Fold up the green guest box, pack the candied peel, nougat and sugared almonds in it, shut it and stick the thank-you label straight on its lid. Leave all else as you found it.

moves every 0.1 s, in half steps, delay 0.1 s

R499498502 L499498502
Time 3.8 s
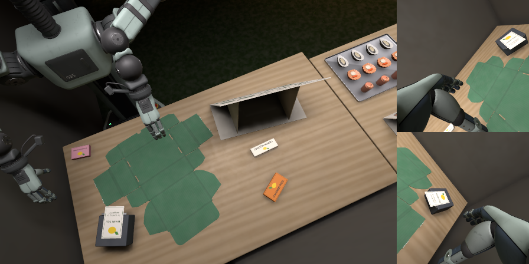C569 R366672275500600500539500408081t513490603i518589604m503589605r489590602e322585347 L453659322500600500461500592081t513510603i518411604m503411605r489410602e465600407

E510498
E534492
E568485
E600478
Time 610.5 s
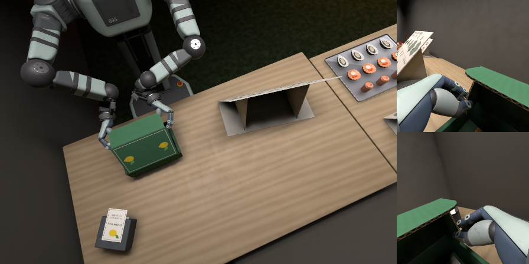C569 R406700315565539435432490427000t513535605i521549607m504544604r490546601e365632357 L454699335497540408401510507000t513466604i517451606m504455604r490461601e486667409

R503518515496494499500 L496516507497504497500e500486492
R503518515496494501500t500514495 L498518508497506497500
R503518513496494501500 L501516506497506497500
R503518513496492499500 L498518508497506497500t498489496i500514495r499499501
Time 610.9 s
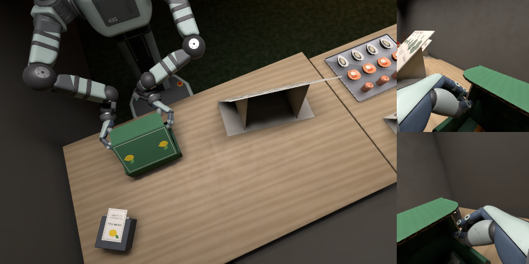C569 R406703317566537435434488426000t513534605i521549607m504544604r490546601e363637357 L453702336496537407401513509000t513466603i517450606m504456604r490460601e486665408

R502516511496492499500e526494502 L499516506496506499500
R502514511 L499512506
R502512509498496502500 L497510503498504498500
Rt502516494 Li499513495m500501500r500501500
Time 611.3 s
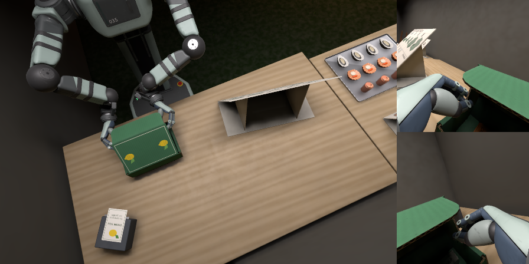C569 R405705318569534436436486424000t512534605i521549607m504544604r490546601e364638357 L454705337495534406402514511000t513466604i518450606m504456604r489459602e486665407

R505504507
R505502507
hold
Rt501514494i495481492m500499499 L498502502t498490496r500501500
R501502504t501512495i495483493 L500502502t498492498i499512496m500499501
R499502504t501511496i496484494m499500500r500501501 L502500502t498494498i499511496
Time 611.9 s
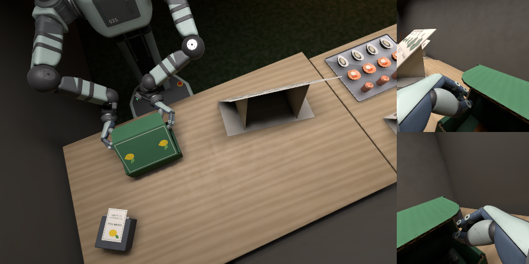C569 R405706318569533436436486424000t513534605i521549607m504544604r490546601e364639357 L454705337495533406402515511000t513466604i518450606m504456604r489460602e485664407

R497500503t501509497i498486495e520480501 L503500503i499510497
R497502503i499488496 L503500503t499495498m500502499r500499500
R498500502t501508497 L503500503t499496498i499509497
R495502503t501508498r500499500 L505502503502502500500m500501499
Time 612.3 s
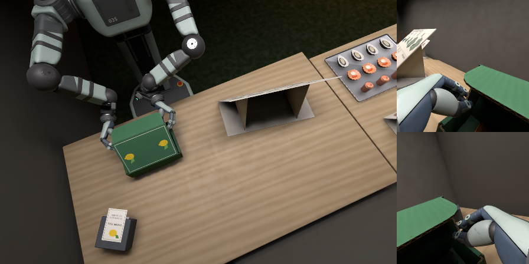C569 R405706318569533436437485424000t514535604i519548607m503544604r490547602e366636357 L454705338494533406402515511001t512467604i518451606m504455605r489461602e486663407

Rt501507498 L504500501t500495498i500507497
Rt500507498i499489496m501501500
Lt500495499
hold
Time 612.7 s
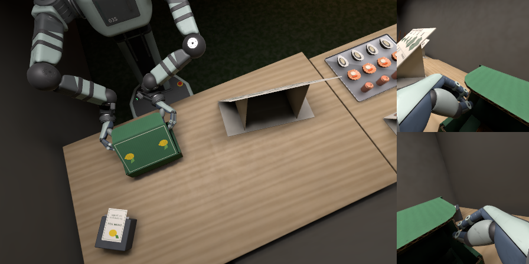C569 R404706317569534436437486424000t514535605i518547607m503544604r490546602e366636357 L455706338494534406402515512001t512468604i518453605m504457604r489460602e486662407

Rt500505498i500492497 L500498502
R494496515502500502500t500502499i500497499
R486494527503500505500t500499500i500501500
R472490535504500509500r500501500
R464486533504500511500t500499500m499501500r500502500
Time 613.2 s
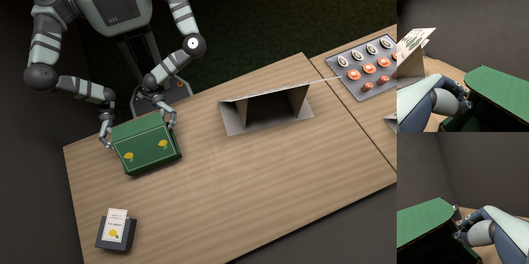C569 R403706319569535436437485424000t513534605i518548607m504545604r490546602e361637357 L455706338494534406402515512000t512467604i518453605m504457604r489460602e487662407

R455482516506502518500t500499500i500500499m499502500 Lt500497499
R453480498509502523500t500499499i500503499m500504500r500504500e482448500 Lt500496499
R458474484511502525500t500499498i500507499m500507500r500507500 Lt500491497i499502500
R471468481513500525500t499497498i500509500m500511501r500510500 Lt500491497
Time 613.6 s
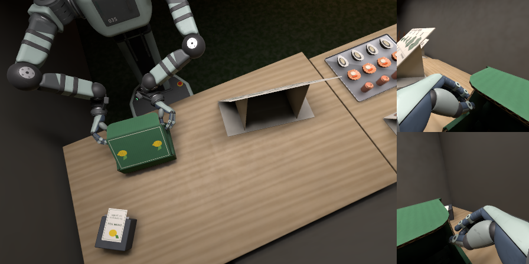C569 R394703323563547438438482423009t514526606i517549606m503546604r490548602e351633357 L454705338493534406402515512000t513470605i518458604m504456604r489460602e486663407

R488462481514498528500t499490500i500509500m500513501r500510500e625372518 Li499503499
R495456478512498527500t499489500i500509500m500513501r500511500 Lt500494498i500504498
R497464485508500518500t500488500i500510499m500512500r500512500e598412539 Lt499495498i500505498
Rt500488500i500511499m500512500r500512500
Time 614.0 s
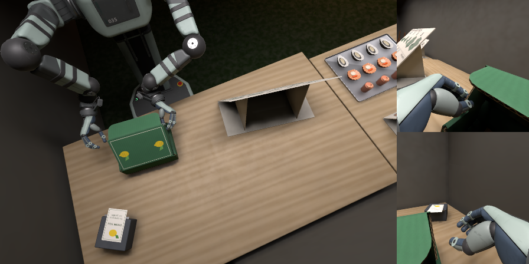C569 R389698319555562443443478421023t513523604i517558606m503558605r490558602e370609361 L455705338494534406402515512000t514467604i517456605m504456604r489460602e487663407

Rt500488500i500511500m500512500r500512500
Rt500490500i500510500m500510500r500510500
Ri500506500m500505500r500505500
Rm500501500r500501500
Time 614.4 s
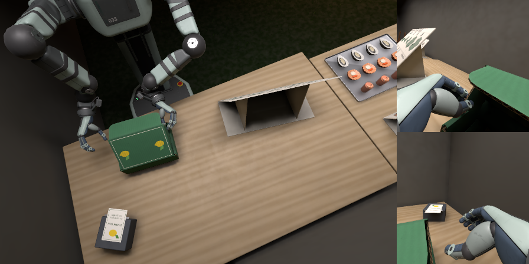C569 R388695318551566445444478420053t513507605i517572605m503574605r490574602e375605363 L455705338494534406402515512000t514468604i518456605m504456604r489460602e487662407

R502496502
R502490500503498505500t500499500
R504480501508494512500
R508466502512492517500
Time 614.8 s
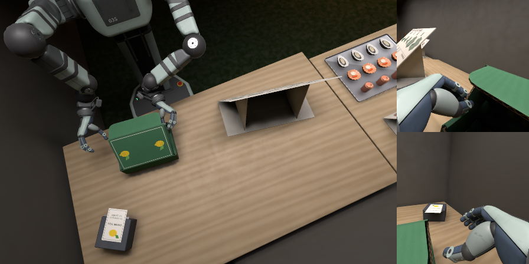C569 R389694317550567446444478420059t513504604i518575605m503575605r490576602e376603364 L455706338494534406402515512000t514467604i518456605m504456604r489460602e486662407

R508458500515490522500e528426556
R511456498517490524500
R513456499517488522500
R516462500516486520500
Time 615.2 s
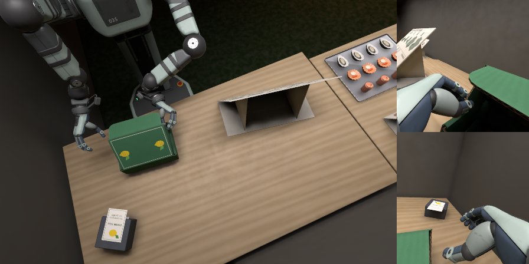C569 R390687317543579457453478414059t513504604i518575605m503575605r490576602e382588375 L455706338494534406402515512000t514468604i518456605m504456604r489460602e487663407

R522470501516484520500 Lt498496499
R532476503516482518500
R540478505517480516500
R543480508515480516500
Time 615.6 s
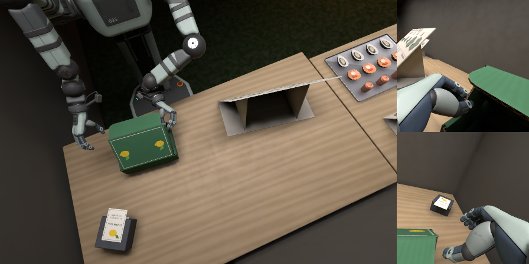C569 R395681317535589471466483407059t513504604i518575605m503575605r490576602e380579383 L455705338494534406402515512000t514468604i518456605m504456604r489460602e487663407

R543480508515480516500
R543480508517478516500
R541480507517478516500
R541486507515478516500
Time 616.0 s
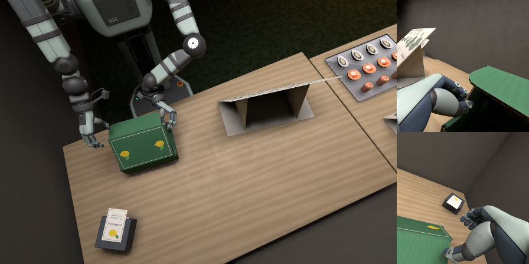C569 R404677319527596487482492402059t513504604i518575605m503575605r490576602e382576388 L455705338494534406402515512000t514468604i518456605m504456604r489460602e487663407

R543492508513478515500
R549498511513478515500
R550502514513478515500
R550506515513476513500
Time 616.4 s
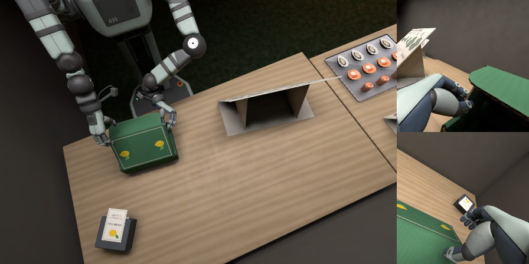C569 R413676321516599501499501400059t513504604i518575605m503575605r490576602e385576390 L455705338494534406402515512000t514468604i518456605m504456604r489460602e487663407

R550508515513476513500
R550508515513476513500
R550508515511476513500
R546510515511478513500
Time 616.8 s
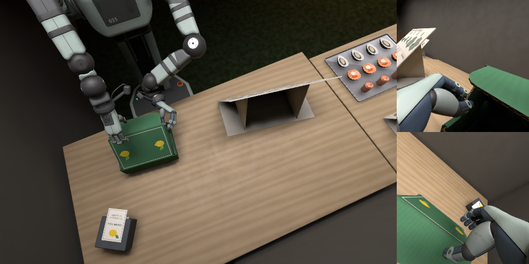C569 R424677324505599513516512402059t513504604i518575605m503575605r490576602e391579389 L455705338494534406402515512000t514468604i518456605m504456604r489460602e487663407

R540516515511480513500e514526483
R526522514506488508500
R510524510
R501514506
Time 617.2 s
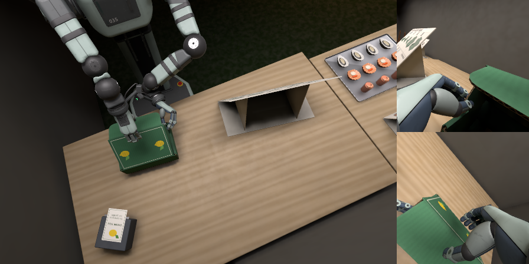C569 R432681327494598520528521406059t513504604i518575605m503575605r490576602e395583387 L455706338494534406402515512000t514468604i518456605m504456604r489460602e487663407

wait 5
R498500502
hold
hold
hold
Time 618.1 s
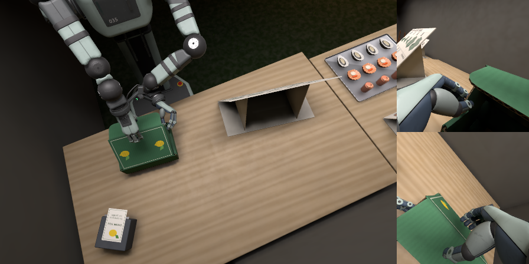C569 R432683328494598520528521406059t513504604i518575605m503575605r490576602e395584387 L455705338494534406402515512000t514468604i518456605m504456604r489460602e487663407

R498502502
R497506503
R497510503
R497514503
R497516503
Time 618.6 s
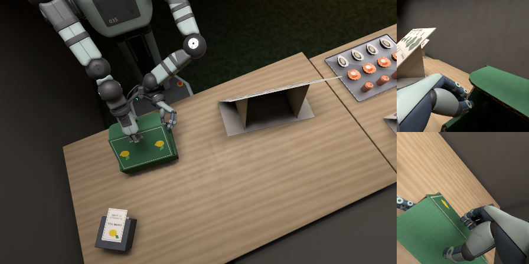C569 R432684328494598520528521406059t513504604i518575605m503575605r490576602e395584386 L455705338494534406402515512000t514468604i518456605m504456604r489460602e487663407

R497516503
R497512503496500499500
R499508504493500496500e496504491
hold
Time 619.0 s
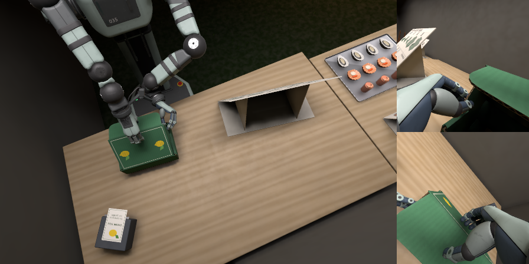C569 R431688328494598519528520406059t513504604i518575605m503575605r490576602e396586385 L455706338494534406402515512000t514468604i518456605m504456604r489460602e487663407

hold
hold
hold
hold
hold
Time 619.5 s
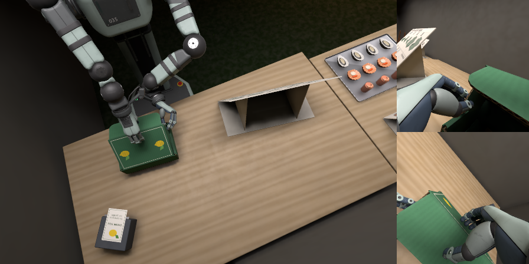C569 R431688328496598517528517406059t512504604i518575605m503575605r490576602e395586385 L455706338494534406402515512000t514469605i518455605m504456604r489460602e487663407

Lt500496499i500504498
Lt500499500i500501500
Rt501501500 Lt500501500i500499500
Lm500499500r500499500
Lt500501500i500499500m500498500r500498500
Lt500501500i500499500
Lt500503500i500497500m500496500r500496500
Lt500507500i500492500m500492501r500492500
Lt499510500i500487500m500489501r500486501
Lm500490501r500489500
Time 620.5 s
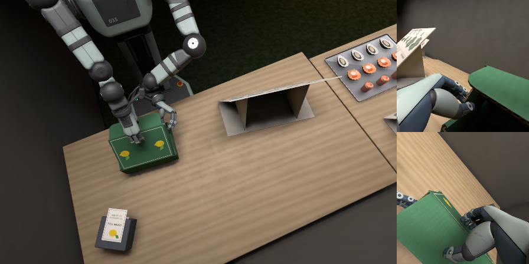C569 R431688328496598517528517406059t513504604i518575605m503575605r490576602e395586385 L455706338493534406402515512011t513473605i518450605m504450604r489454601e487663407

Li500494501r500490500
Lm500496501r500494500
Lm500498500
hold
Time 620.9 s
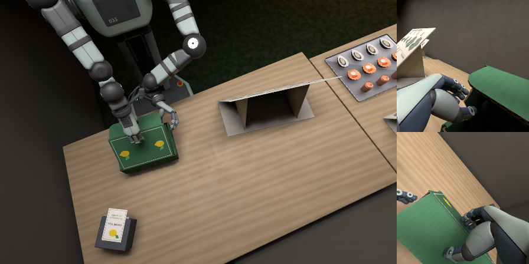C569 R431688328496598517528517406059t513504604i518575605m503575605r490576602e395586385 L455706338493534406402515512026t513480605i518441606m504442605r489442602e487663407

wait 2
L499498504
L499498514
L497496524502500498500
L498494534507498497500
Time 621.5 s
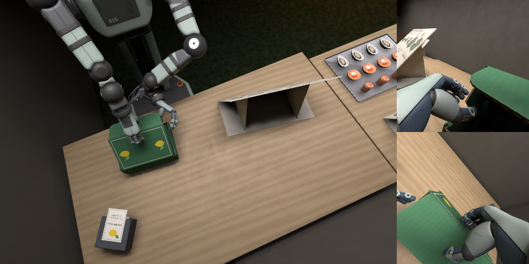C569 R431688328496598517528517406059t513504604i518575605m503575605r490576602e395586385 L455705339494534406402515512026t512480605i518441606m504441605r489441602e487663408

L501492541507498495500
Rt500501501 L512490538509500496500
L522490530511500496500
L532490524512498494500e532516532
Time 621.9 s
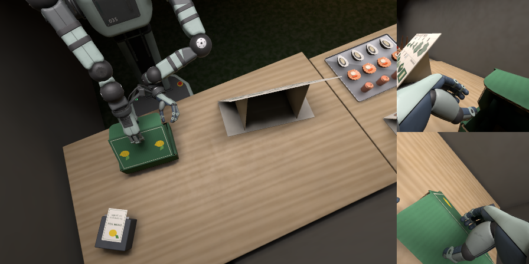C569 R431688328496598517528517406059t513504605i518575605m503575605r490576602e395586385 L456704347495541409402517513026t512480605i518441606m504441605r489441602e492669414

L536490521512500494500
L533490516511500496500
L524492510507500497500
R498500502498500500500t501501499 L511494507
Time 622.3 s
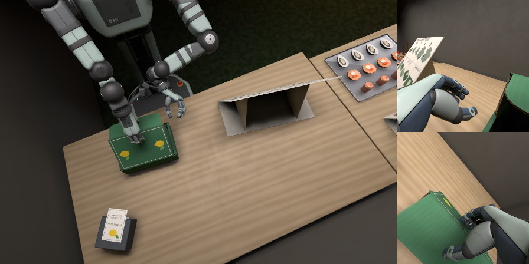C569 R431688328496598517528517406059t512504605i518575605m503575605r490576602e395586385 L464703351497549413403519514026t512480605i518441606m504441605r489441602e499672421

L503496503500500498500
hold
hold
hold
L498498502
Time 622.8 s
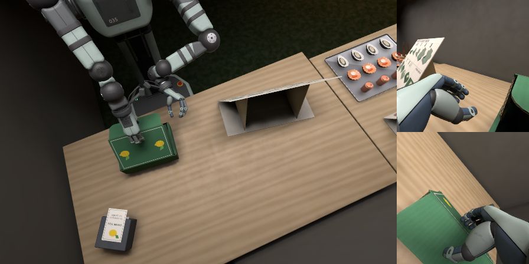C569 R431688328496599516528517406059t513504604i518575605m503575605r490576602e395586385 L465702351497549413403519514026t512480605i518441606m504441605r489441602e501672422

L496498501
L496500499
hold
hold
Rt499500500 L498498502
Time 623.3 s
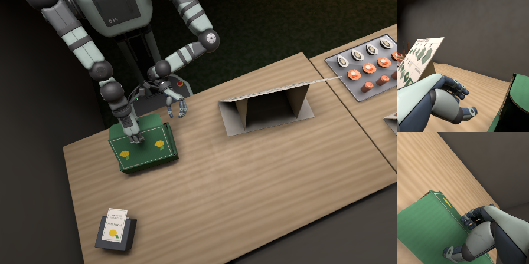C569 R431688328496599516528517406059t513504604i518575605m503575605r490576602e395586385 L464702351497549413403520514026t512480605i518441606m504441605r489441602e501672421

hold
R499500504 L503498497504500501500t500495500i500505500m500503500r500503500
R499502506498500500500 L509496488511504498500t500494500i500507500m500505500r500505500
R497504505494500499500 L518494475515508497500t500494500i500507499
R496506507492500498500e497502493 L524492465521510497500t500495500i500507499m500505500r500505500
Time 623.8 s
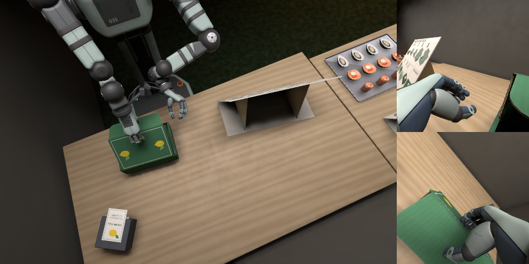C569 R431689329496599515528516405059t512504604i518575605m503575605r490576602e395586385 L466702349496553416403519517018t513476605i518446606m504444605r489444602e501671421

R498506508492500498500t500500501 L526492457526512496500t500495500i500506500m500505500r500505500
R496508507494500499500e494504490 L523494454526516496500t500495500m500505500r500505500
R496508509494500499500 L513494452521518497500t500495500i500505500m500505500r500505500
R496506509493500496500t501501500 L506494448516522500500t500495500i500506500m500505500r500505500
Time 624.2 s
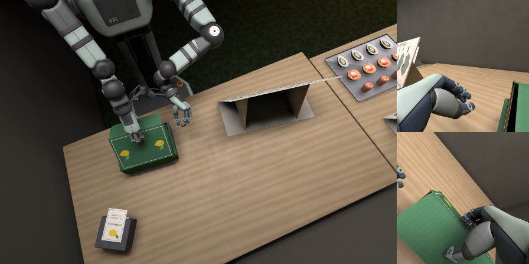C569 R431690330497599510528511405060t512503605i517575605m503575605r490576602e395586384 L471702339490567427406518529006t513470605i518453606m504450605r489450602e504661417

R496506509491500496500t501505500i500495500m500498500r500497500 L502496445516524500500t500495500m500505500r500505500
R496506509492500498500t501506500r500499500 L505494444516524500500t500495500m500505500r500505500
R496508507492500498500t500506500i500495500m500497500r500494500 L498496444514526501500t500498500m500501500r500504500
R498508508492500498500t500506500i500495500m500497500r500494500e498508491 L494498447512528501500t501489496i499507497m500503498r500503500
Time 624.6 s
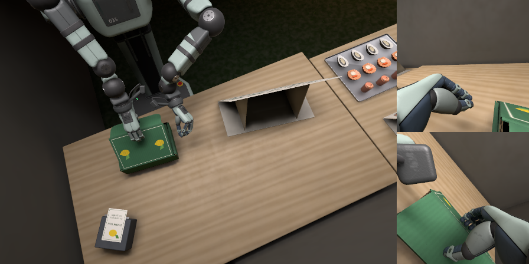C569 R431691331499600505528505404057t513505605i518574605m503575605r490574602e395586385 L471702329480574436412515544000t513466605i518457606m504455605r489455602e503638409

R498506508494500499500t500506500i500495500m500497500r500494500 L492498461510522500500t502479491i499513495m500505497
R497504503i500495500m500497500r500496500 L494498482t505468481i498520490m500509495
Rt500506500i500495500m500497500r500497500 Lt505468481i497520490m500509496
Rt500505500m500497500r500497500 Lt504482490i496511494m501506497
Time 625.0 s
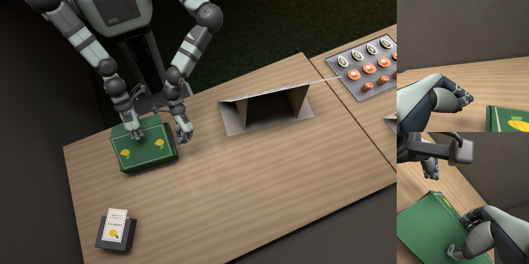C569 R430693331500600501528501404050t513508605i518570605m503572605r490568602e395586384 L470702320471578445419511558000t512456601i519462604m502457604r489458602e502632408

Rt500503500i500497500r500497500 L500498502t504486493i498510495m502505498
Rt500501500 Lt505481489i498513493m502507497
Lt505478486i497515492m501508496
R497502503498500500500t500500499i500499500r500499500 L494500492502506498500t505479486
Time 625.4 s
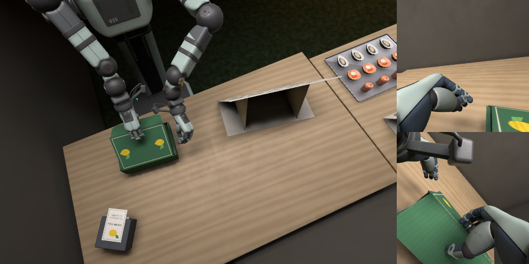C569 R430693331500600501529501404048t513509605i518569605m503570605r490565602e395586384 L470702321471578445419511558000t511453600i518462604m503458604r489458602e502632408

R497504505496500499500 L483504474504518499500t504487492i498511494m502505497
R496508507495500497500t500499500 L476508460505526497500t504494497i499507497m502503499
R497508505493500496500e498510489 L473510455505530497500t503504502i499500500m502501500
R497508505492500498500e495512485 L473510455505530497500t502499500i498503499m501502499
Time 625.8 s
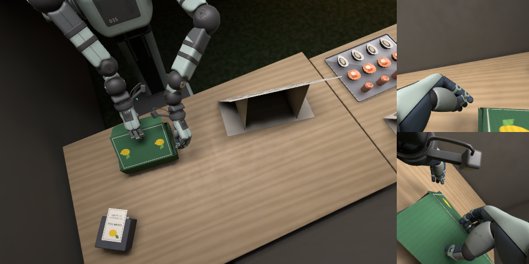C569 R430694332501600499529499404049t513508604i518569605m503570605r490565602e396587384 L468703316466580450426510566000t511452600i518462604m503459604r489458602e499632406

R497508505492500498500 L473510455506528499500t502499500i498504498
R496508507492500498500t500502500e500512490 L472512459504528499500t502497499i499506498
R496508509492500498500 L472512461503528497500t503492496i499509496m501503498
R496508507493500496500 L471514465501528496500t502500501i499503499m500501500
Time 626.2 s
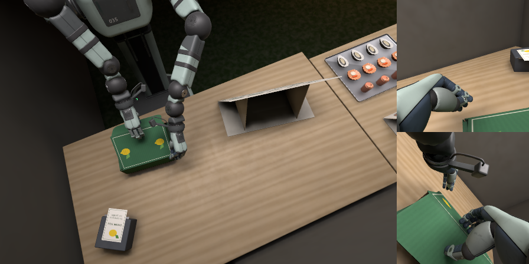C569 R430695333502600493528492404049t513507605i518568605m503569605r490565602e395588383 L461706305457583463444508583000t512454601i519460605m503459604r489458602e492635402

R496508507493500496500t500501500i500499500e502512490 L468516470501528496500t502500500i498504498
R496506507492500498500e497514487 L470516477501526496500t501501501i498502499
R497506505494500499500 L475514482499520496500t501508503i499500500m500499500
Re496510489 L484508490498514498500t503491495i499509496m501504497
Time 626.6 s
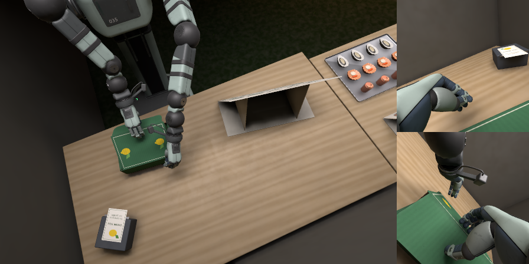C569 R430697334504599488528487405049t513508605i518568605m503569605r490565602e395590381 L455710299453584472460508591000t511454601i518460605m503459605r489458602e482641399

R499500504498500500500
R500500502 Lt503493496i498508496m501504498
Lt501502501i498502499m501501500
L499498504t504481488i497514493m501507496
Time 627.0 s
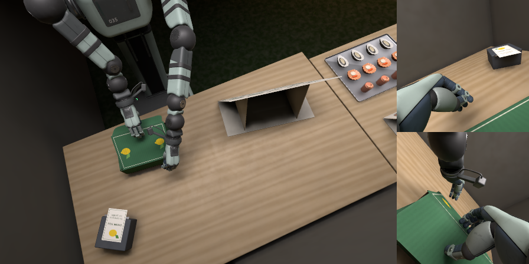C569 R429697334504599486528485405049t513508605i518568605m503569605r490565602e395590380 L453711298453584475466509594000t512453601i518461604m503459604r489458602e478644398

Lt505480487i498515492m501508495
Lt504483490i498514493m501507496
L501498504t504486492i498512494
L501498506t505483489i498512493m501507496
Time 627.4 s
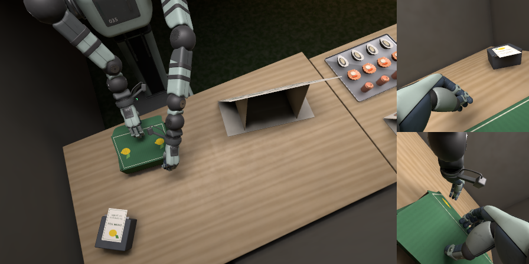C569 R429697334504599486528486405049t513508605i518568605m503569605r490565602e395591380 L453711298453584475466509594000t512452600i517463604m503459604r489458602e478644398

hold
Lt504482489i498513493m500508496
Lt505480486i498514492m501509495
Lt505481488i498513493m501508496
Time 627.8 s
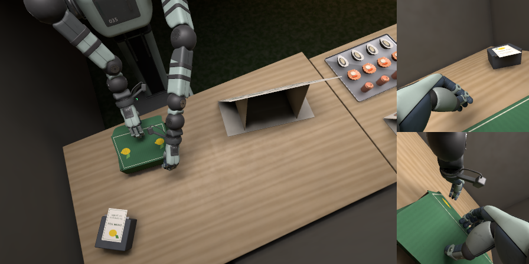C569 R429697334504599486528486405049t513508605i518568605m503569605r490565602e395591380 L453711298453584475466509594000t511451600i518463603m502459604r489458602e478643398

Lt505491495i499508496m502504498
Lt505490495i499508496
Lt505491495i499508496
Lt504490494
Lt504491495
Lt504490494m501505497
Lt504489493i498510495
hold
Lt504488493i498511495m501506497
Lt504486491i498512493m501507496
Lt502503502i499502499m501501499
Lt502505503i499501500m501500500
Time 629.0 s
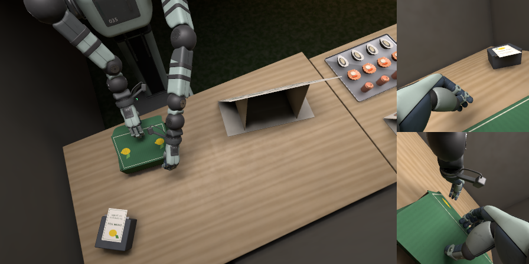C569 R429697334504599486528486405049t513508605i518568605m503569605r490565602e395591380 L453711298453584475466509594000t511450599i518462604m503459604r489458602e478643398

Lt505487493i499511495m501506497
Lt504488493i498512494m501506497
Lt502501501i499504498m501501499
Lt503506503i500501500m501500500
